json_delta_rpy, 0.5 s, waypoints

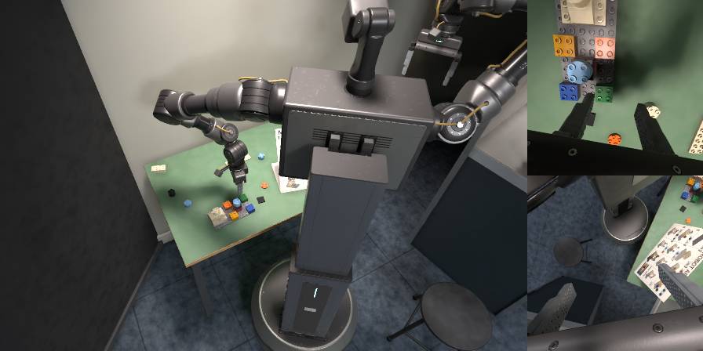R 266 -216 1426, -21 6 -98, 30 95 0, 110. L 215 373 839, 0 0 -100, 87 49 0, 54. Base. Camera -716 118 2022, 64 10 -76, 16 -99 1

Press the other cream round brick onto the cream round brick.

{"right": {"position": {"x": 0.0, "y": -0.1, "z": -0.1}}, "left": {"position": {"x": 91.4, "y": 10.5, "z": -42.3}, "rotation": {"roll": 0.2, "pitch": 0.0, "yaw": -14.9}}}
